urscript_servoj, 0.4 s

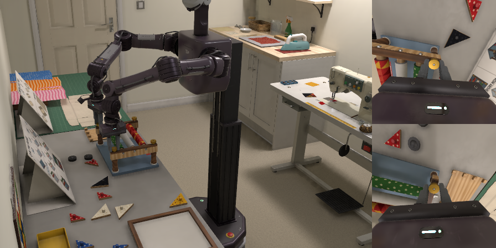R joints 95 23 -114 75 -70 10 -58, 560 -143 140, 0 0 -100, 36 -93 0, 27. L joints 100 24 -121 78 -64 14 61, 558 156 138, 0 0 -100, 99 11 0, 25. Torso joints 798. Base. Camera 934 1789 997, -37 -83 -41, -91 40 1
servoj([1.6636, 0.4029, -1.9825, 1.3126, -1.2265, 0.1728, -1.0138]) # right
rq_move(192) # right
servoj([1.7377, 0.4134, -2.1165, 1.3622, -1.1256, 0.2421, 1.0688]) # left
rq_move(197) # left
set_torso([0.798])
set_base([0.000, 0.000, 0.0000])

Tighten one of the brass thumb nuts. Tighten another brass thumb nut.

servoj([1.6380, 0.4058, -1.9522, 1.3023, -1.2420, 0.1499, -0.1334]) # right
rq_move(253) # right
servoj([1.7822, 0.3837, -2.2056, 1.3682, -1.0574, 0.2963, 0.2140]) # left
rq_move(252) # left
set_torso([0.799])
